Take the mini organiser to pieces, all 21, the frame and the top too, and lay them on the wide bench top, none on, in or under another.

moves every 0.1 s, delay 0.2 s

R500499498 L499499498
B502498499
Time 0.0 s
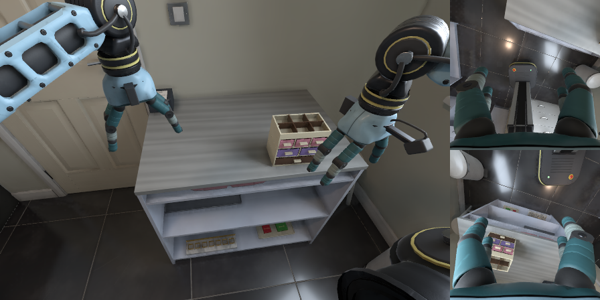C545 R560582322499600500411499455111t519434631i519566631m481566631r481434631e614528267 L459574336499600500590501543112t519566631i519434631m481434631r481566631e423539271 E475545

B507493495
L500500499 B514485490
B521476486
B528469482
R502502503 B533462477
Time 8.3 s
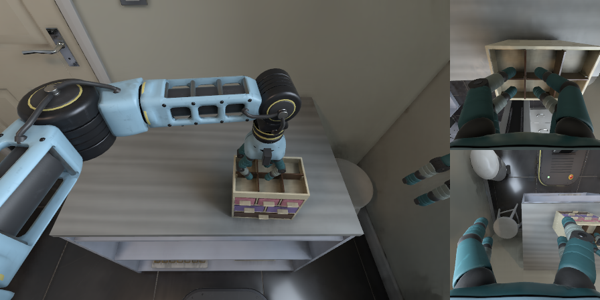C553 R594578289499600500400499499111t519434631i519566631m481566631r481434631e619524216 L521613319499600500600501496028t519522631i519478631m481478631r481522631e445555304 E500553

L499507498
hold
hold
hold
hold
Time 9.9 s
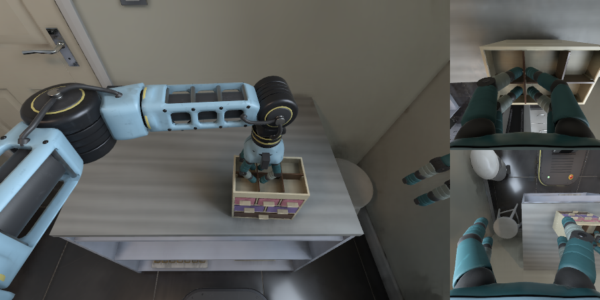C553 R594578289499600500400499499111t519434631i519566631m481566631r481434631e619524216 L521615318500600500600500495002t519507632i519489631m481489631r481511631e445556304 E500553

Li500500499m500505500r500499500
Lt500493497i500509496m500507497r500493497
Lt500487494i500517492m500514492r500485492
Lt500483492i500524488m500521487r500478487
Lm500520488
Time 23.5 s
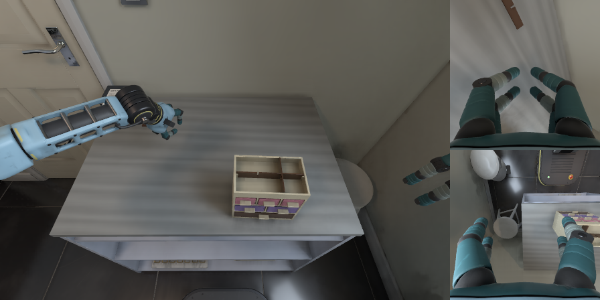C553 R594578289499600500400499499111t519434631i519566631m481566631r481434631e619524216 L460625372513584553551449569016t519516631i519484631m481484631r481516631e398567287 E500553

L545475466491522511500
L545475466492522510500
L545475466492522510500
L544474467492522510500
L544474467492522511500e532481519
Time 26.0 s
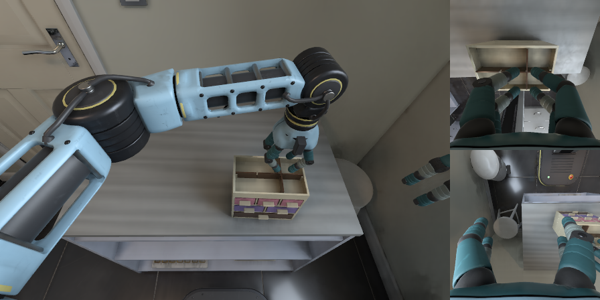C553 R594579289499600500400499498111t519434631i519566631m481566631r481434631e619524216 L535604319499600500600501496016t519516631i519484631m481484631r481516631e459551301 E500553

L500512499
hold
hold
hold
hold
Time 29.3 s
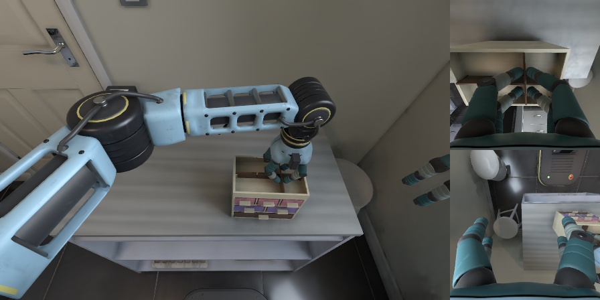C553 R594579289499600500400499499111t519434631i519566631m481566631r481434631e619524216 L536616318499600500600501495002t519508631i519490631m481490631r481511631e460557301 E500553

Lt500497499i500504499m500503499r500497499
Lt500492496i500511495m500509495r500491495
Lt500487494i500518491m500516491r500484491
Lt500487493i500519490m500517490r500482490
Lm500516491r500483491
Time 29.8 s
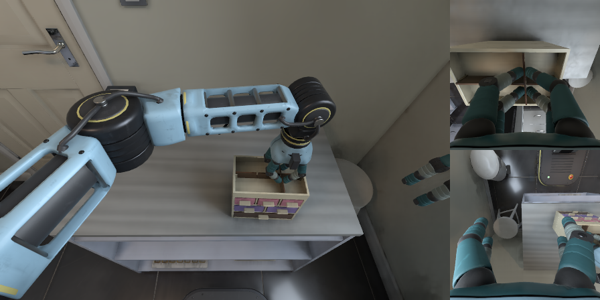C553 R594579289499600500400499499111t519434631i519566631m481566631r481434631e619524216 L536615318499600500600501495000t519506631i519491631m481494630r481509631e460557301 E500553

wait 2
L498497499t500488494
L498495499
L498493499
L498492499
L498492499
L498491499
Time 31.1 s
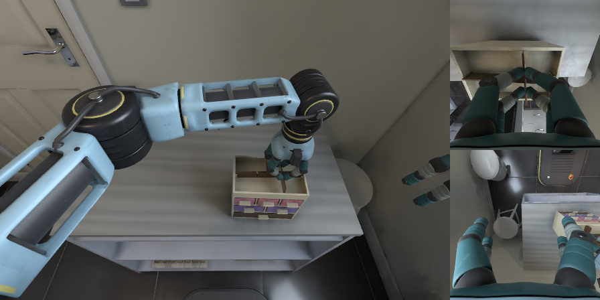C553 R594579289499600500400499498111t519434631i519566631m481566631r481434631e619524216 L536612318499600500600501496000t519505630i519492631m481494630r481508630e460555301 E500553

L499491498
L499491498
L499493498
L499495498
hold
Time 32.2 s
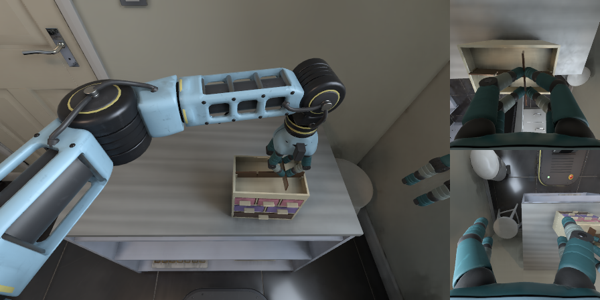C553 R594579289499600500400499499111t519434631i519566631m481566631r481434631e619524216 L536607318499600500600501495000t519505630i519492631m481494630r481508630e460553301 E500553

L475482517500498499500
L474489519501495498500t500489495i500519490m500515492
L475499521503491496500
L475507523505486494500
L473513527507482493500
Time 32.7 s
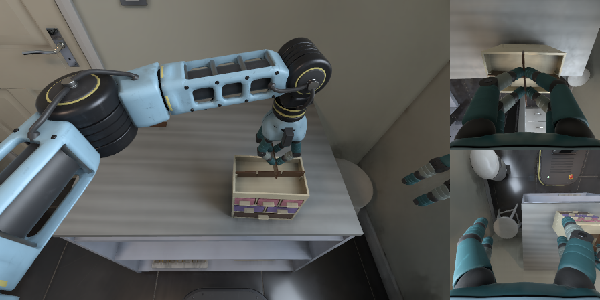C553 R594579289499600500400499498111t519434631i519566631m481566631r481434631e619524216 L528601324500600501600500498000t519505631i519492631m481494630r481508630e452550303 E500553

L469517531508479492500
L467519534509478492500
L465521535509478491500
L465521536509478491500
L465521536509478491500
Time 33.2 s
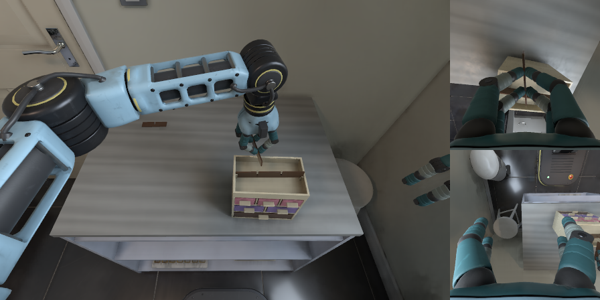C553 R594579289499600500400499499111t519434631i519566631m481566631r481434631e619524216 L519606335507599510598491520000t519506631i519492631m481494630r481508630e441553304 E500553

L465521536509478491500
L465523536509479491500
L465522536509479491500
L466521536509478491500
L466521535509478491500
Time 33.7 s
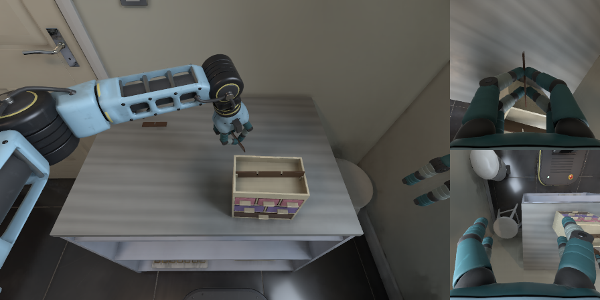C553 R594579289499600500400499499111t519434631i519566631m481566631r481434631e619524216 L505615352515596525585474547000t519505631i519492630m481494630r481508630e426559302 E500553

L466521535510478491500
L465521535510478491500
L466521536510478491500
L466521536509478491500
L466521536509478491500
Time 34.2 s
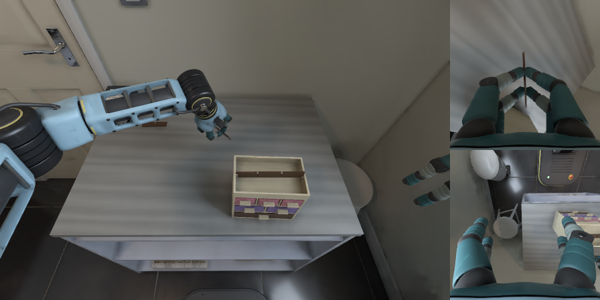C553 R594579289499600500400499499111t519434631i519566631m481566631r481434631e619524216 L494622365516590539566460563000t519505631i519492630m481494630r481508630e420563300 E500553

L466521536509478491500
L466521535509478491500
L466521535510478491500
L466521536510478491500
L467521535510478492500
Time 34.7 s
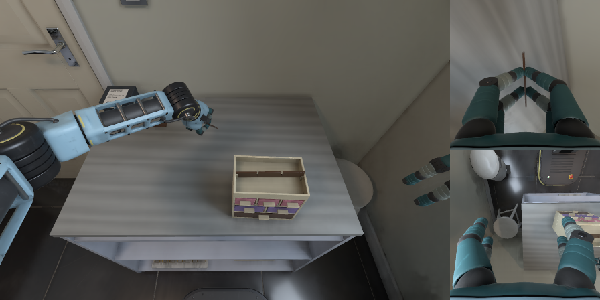C553 R594579289499600500400499499111t519434631i519566631m481566631r481434631e619524216 L481630380513584553540446574000t519505631i519492630m481494630r481508630e418569298 E500553

L470519534509479492500
L477515525508480492500
L485510517508483493500
L489506510506487495500
L491506508504491497500
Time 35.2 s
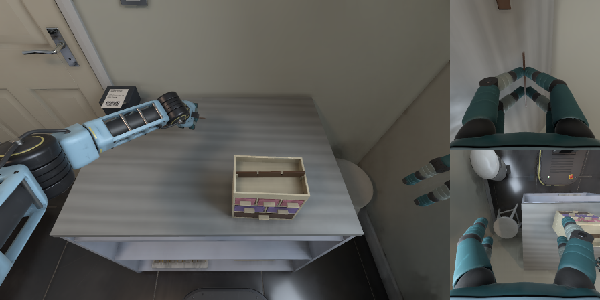C553 R594579289499600500400499499111t519434631i519566631m481566631r481434631e619524216 L469638394505576565512435575000t519505631i519492630m481494630r481508630e422575297 E500553

L490508509
L490511511
L491514511501499499500
L493516510
L495518508i500519489r500484492
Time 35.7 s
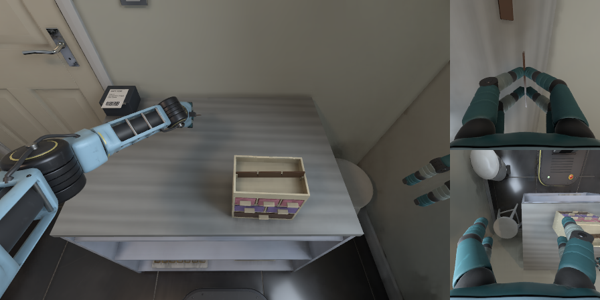C553 R594579289499600500400499499111t519434631i519566631m481566631r481434631e619524216 L465641399500572569500431572000t519505631i519492630m481494630r481508630e425578297 E500553

L497519506
L499518505
L500516504
hold
hold
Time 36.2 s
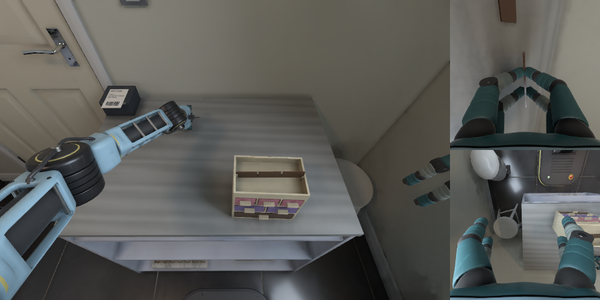C553 R594579289499600500400499499111t519434631i519566631m481566631r481434631e619524216 L463648402501572569499431572000t519505631i519493630m481494630r481508630e433580297 E500553

hold
L499500498
hold
hold
hold
L499497497t500491496i500514493m500511495r500488495
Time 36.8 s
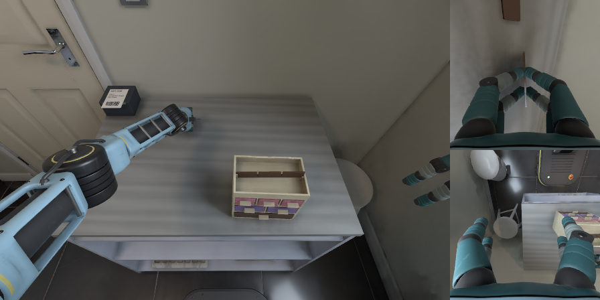C553 R594579289499600500400499499111t519434631i519566631m481566631r481434631e619524216 L463651403501572570499430572000t519505631i519493630m481494630r481508630e438581297 E500553

L499496495t500497499i500505498m500504499r500496499
L499494494t500501500i500499500m500499500r500501500
L499494494t500503500i500497500m500497500r500503500
L498493494t500505500i500495500m500495500r500505500
L499493493t500510500i500492500m500491500r500509500
L498492492m500493500r500507500
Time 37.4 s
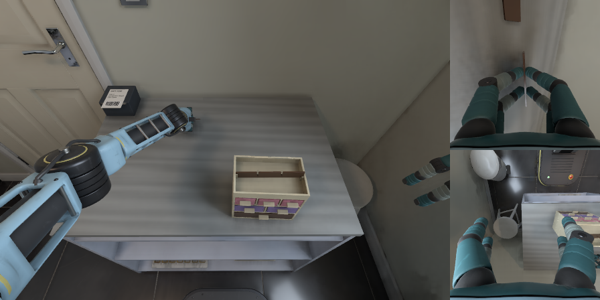C553 R594579289499600500400499499111t519434631i519566631m481566631r481434631e619524216 L463649402500572570499430572002t519508631i519490631m481492630r481510630e433581297 E500553

L499491490t500505500i500496500r500503500
L499486485i500499500
L500481480m500499501r500499501
L499477475
L498476472
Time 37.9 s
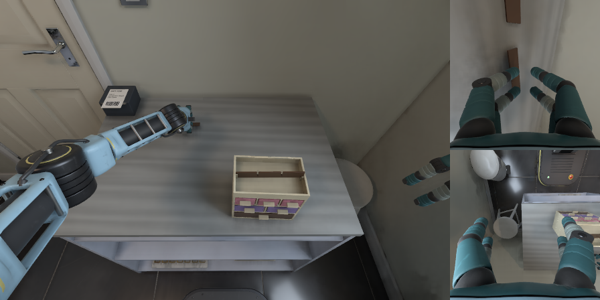C553 R594579289499600500400499499111t519434631i519566631m481566631r481434631e619524216 L463647399500572570499430572017t519516631i519483631m481484630r481516630e428580296 E500553

L496477470
L496480470498500500500e470490492
L495483472493500500500
L495485473488501500500
L493484466483501500500
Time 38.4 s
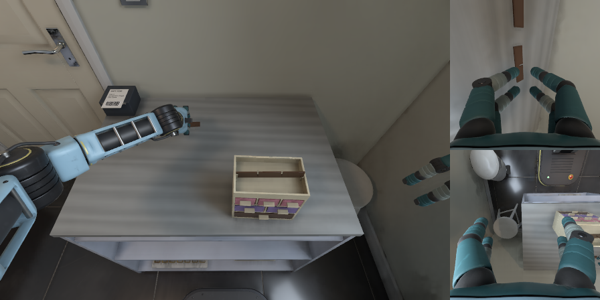C553 R594579289499600500400499499111t519434631i519566631m481566631r481434631e619524216 L462638389500572570499430572016t519516631i519484631m481484631r481516631e414578293 E500553

L492480457481502500500
L491477449479502501500
L490475445478502501500
L490475444478502501500
L490476444477501500500
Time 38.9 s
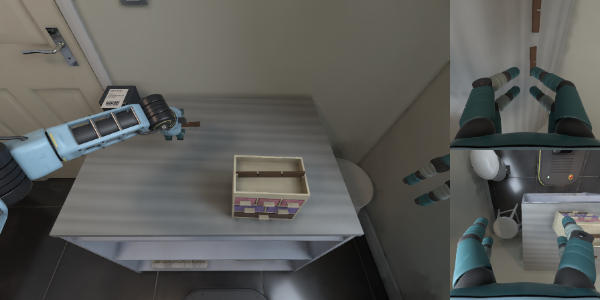C553 R594578289499600500400499499111t519434631i519566631m481566631r481434631e619524216 L459631373501585553501447585016t519516631i519484631m481484631r481516631e403570289 E500553

L490476443477501500500
L489476443477501501500
L489476443477502501500e485484491
L490476445478502501500
L491478449479502500500
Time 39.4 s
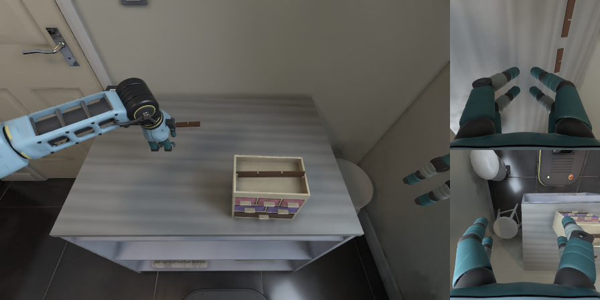C553 R594578289499600500400499499111t519434631i519566631m481566631r481434631e619524216 L456623353501595530502470595016t519516631i519484631m481484631r481516631e397566286 E500553

L491481455481501500500
L493485465485501500500
L495489474489501501500
L497493484
L498496491496500500500
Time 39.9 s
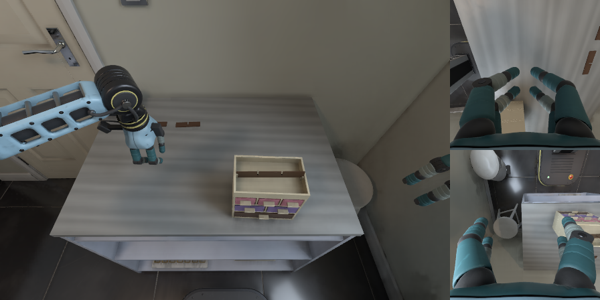C553 R594578289499600500400499499111t519434631i519566631m481566631r481434631e619524216 L453616334500600506504494600016t519516631i519484631m481484631r481516631e392561282 E500553

hold
hold
hold
hold
R497500500500498500500t500512500i500488500m500488500r500512500
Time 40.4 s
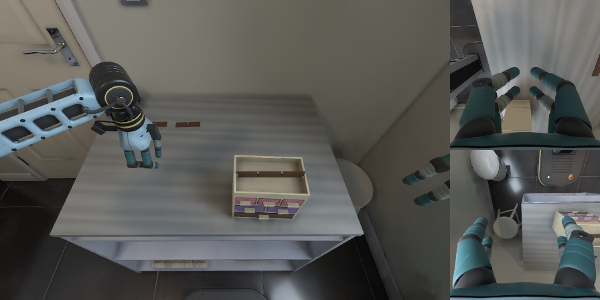C553 R594578289499600500400499498111t519434631i519566631m481566631r481434631e619524216 L452614330500600500504500600016t519516631i519484631m481484631r481516631e391561282 E500553

R494501501500496500500
R488503504500492500500t500511500i500489500m500489500r500511500
R482504506500489500500t500510499i500490499m500490499r500510499
R475506509500484500500t500511500i500490500m500490500r500510500
R470508512500480500500t500511500i500489500m500489500r500511500
R467509514500477500500t500512500i500489500m500489500r500511500
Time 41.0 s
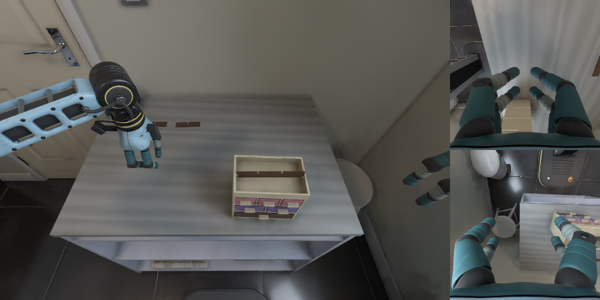C553 R591579290499600500400499492089t519448631i519553632m481553632r481447631e621525219 L452614330500600500504500600016t519516631i519484631m481484631r481516631e391561282 E500553

R465510515501476500500t500512500i500489500m500489500r500511500e514541551
R468509513501479501500t500511500i500489500m500489500r500511500e509532545
R471508511501481501500t500512500i500489500m500489500r500511500e500503532
R474506510501483501500t500512500i500488500m500488500r500512500
R471506512501481501500t500512500i500488500m500488500r500512500
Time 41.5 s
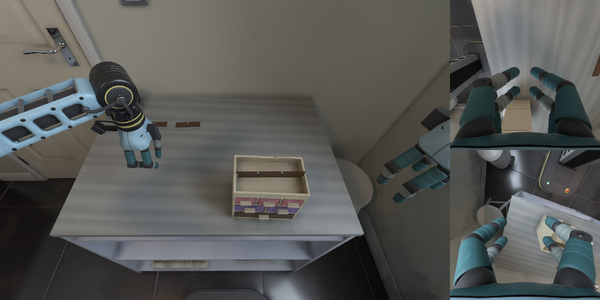C553 R580583295500600499407500464056t519466631i519538631m481538631r481462631e626537236 L452614330500600500504500600016t519516631i519484631m481484631r481516631e391561282 E500553

R466506514500479501500t500511500i500487500m500487500r500513500
R463508516500477501500t500506500i500488500m500488500r500512500
R461509516500475501500t500504500i500494500m500494500r500506500
R462510516501475501500t500502499i500497499m500497499r500503499 L500500500
R462510515501474502500t500506498i500492497m500492497r500508497
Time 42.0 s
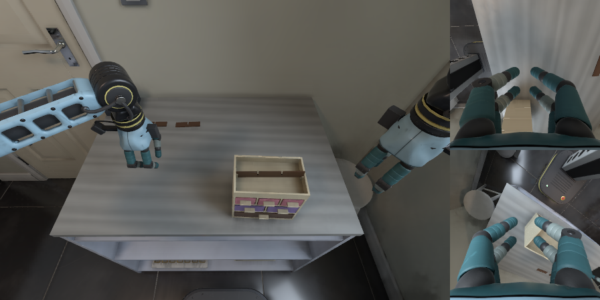C553 R569585300500600499419499442023t519482631i519521632m481521632r481479632e620522246 L452614330500600500504500600016t519516631i519484631m481484631r481516631e391561282 E500553

R462510515501475502500t500501500i500498500m500498500r500502500e475484537
R462510515501475502500e476491538
R462510515501475501500
R463510515501475501500
R463509516501475501500e474500537
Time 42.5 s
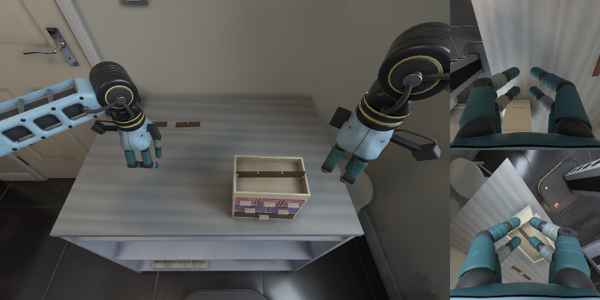C553 R554589307500600499443499418014t519485631i519515631m481515631r481485631e610512260 L452614330500600500504500600016t519516631i519484631m481484631r481516631e391561282 E500553

R463509516500475501500e476507537
R468508514500475501500e482513533
R475507511501475501500
R482505507501478501500
R487504505501481501500
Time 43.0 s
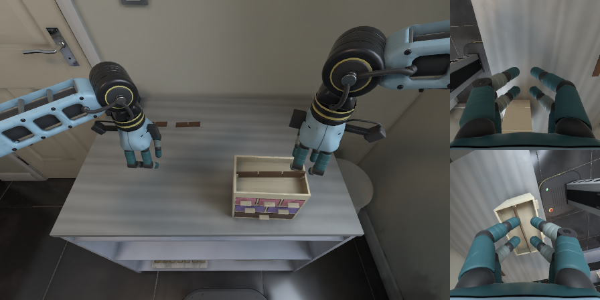C553 R541593313500600498472498404016t519484631i519516631m481516631r481484631e601513274 L452614330500600500504500600016t519516631i519484631m481484631r481516631e391561282 E500553

R486506505501487500500
R483510506e485505517
R481516507
R483522507
R487526505e488514518
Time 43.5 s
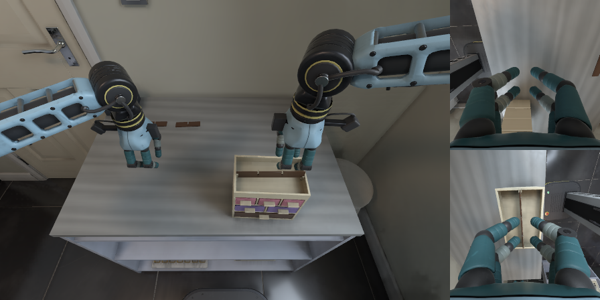C553 R533596316500600499496499400016t519484631i519516631m481516631r481484631e595515281 L452614330500600500504500600016t519516631i519484631m481484631r481516631e391561282 E500553

R492528503e494519516
R496526501
R498522500e500518511
R499515499
R499508499500500501500
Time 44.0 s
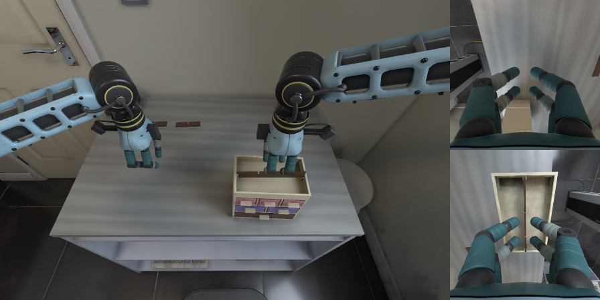C553 R529605318500600499496499400016t519484631i519516631m481516631r481484631e592519286 L452614330500600500504500600016t519516631i519484631m481484631r481516631e391561281 E500553

hold
R500500499
hold
hold
hold
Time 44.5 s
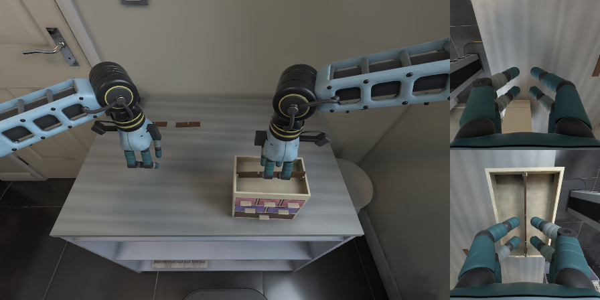C553 R529609318499600499496499400016t519484631i519516631m481516631r481484631e592523288 L452614330500600500504500600016t519516631i519484631m481484631r481516631e391561281 E500553

hold
R501499498
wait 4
R500502499
R501504499
R501507499
R501507498
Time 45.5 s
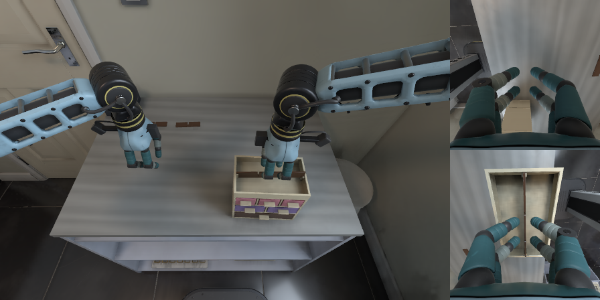C553 R529609318499600499496499400016t519484631i519516631m481516631r481484631e592523288 L452614330500600500504500600016t519516631i519484631m481484631r481516631e391561281 E500553

R500508498
R500508498e499507504
R500508498
R501507499
R501506499
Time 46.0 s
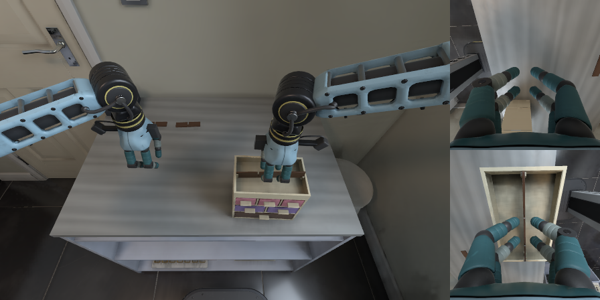C553 R529612318499600499497499400016t519484631i519516631m481516631r481484631e592524289 L452614330500600500504500600016t519516631i519484631m481484631r481516631e391561281 E500553

R501505499
hold
hold
hold
R500499499500499500500t500501500i500498500m500498500r500502500
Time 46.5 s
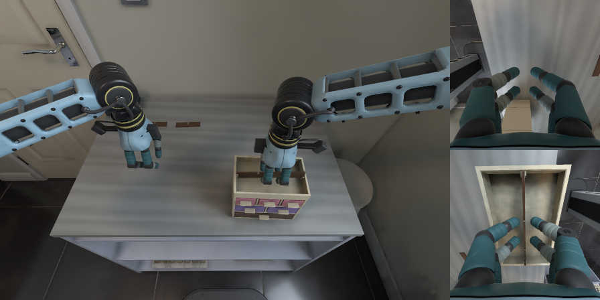C553 R529615318499600499497499400016t519484631i519516631m481516631r481484631e592525290 L452614330500600500504500600016t519516631i519484631m481484631r481516631e391561281 E500553

Rt500505500i500494500m500494500r500506500
hold
Rt500505500i500494500m500494500r500506500
Rt500505500i500494500m500494500r500506500
Rt500505500i500494500m500494500r500506500
Rt500505500i500494500m500494500r500506500
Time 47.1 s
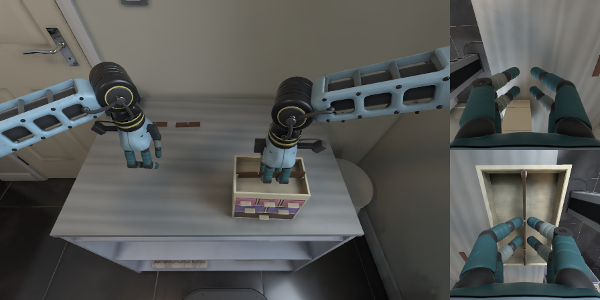C553 R529614318499600499497499400005t519489631i519510631m481510631r481490631e592525290 L452614330500600500504500600016t519516631i519484631m481484631r481516631e391561281 E500553

Rt500503498i500495497m500495497r500506497
Rt500507496i500488493m500488493r500513493
Rt500512493i500481489m500481489r500519489
Ri500481489r500519489
Ri500482490
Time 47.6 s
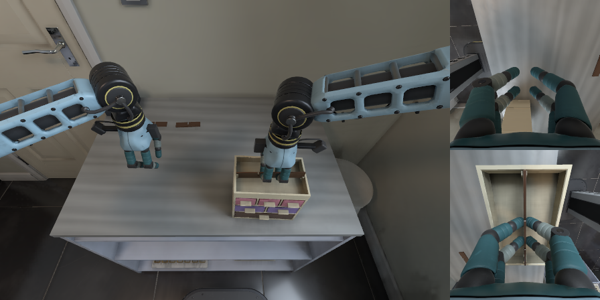C553 R529614318499600499497499400000t519493631i519507631m481507631r481493631e592525290 L452614330500600500504500600016t519516631i519484631m481484631r481516631e391561281 E500553

hold
Rm500482490
R501498498
R501496499
R501493499e502501499
R501492499
R501492499
R501492499
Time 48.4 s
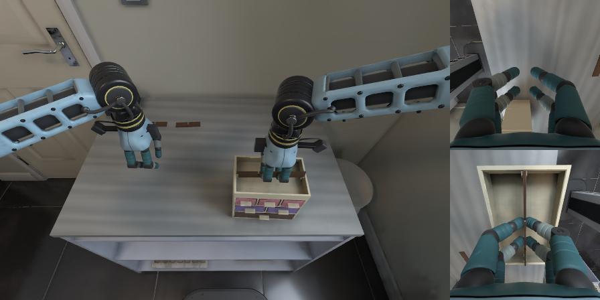C553 R529614318499600499497499400000t519493630i519507631m481507631r481493631e592525289 L452614330500600500504500600016t519516631i519484631m481484631r481516631e391561281 E500553

R501491499
R501491499
R501491499500501499500
R501491499
R500491499
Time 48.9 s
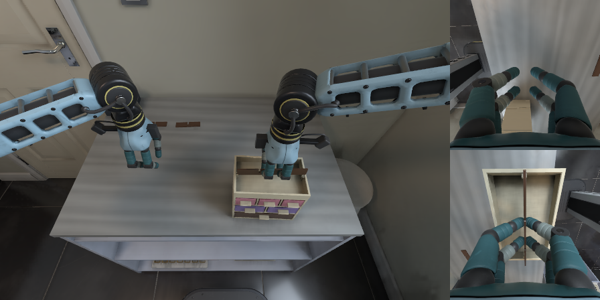C553 R529611318499600499497499400000t519493630i519507631m481507631r481493631e593524288 L452614330500600500504500600016t519516631i519484631m481484631r481516631e391561281 E500553

R500492499
R500492499
hold
hold
hold
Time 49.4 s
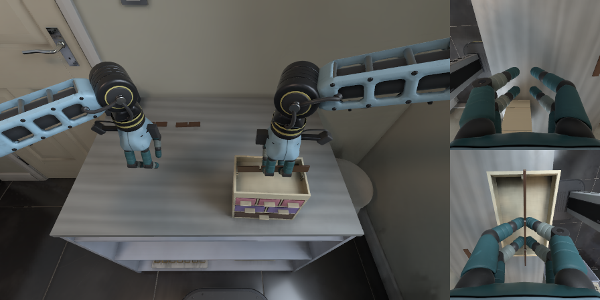C553 R529607318500600499496499400000t519493630i519507631m481507631r481493631e593523288 L452614330500600500504500600016t519516631i519484631m481484631r481516631e391561281 E500553

hold
R502495499
R503491499
R506483499
R508477500501500501500
R509473500e512496489
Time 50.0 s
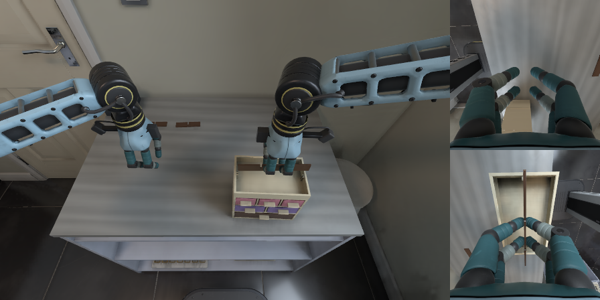C553 R529606318500600499496499400000t519493630i519507631m481507631r481493631e593522287 L452614330500600500504500600016t519516631i519484631m481484631r481516631e391561281 E500553

R509471500
R508476499
R506481500500499500500
R504489499
hold
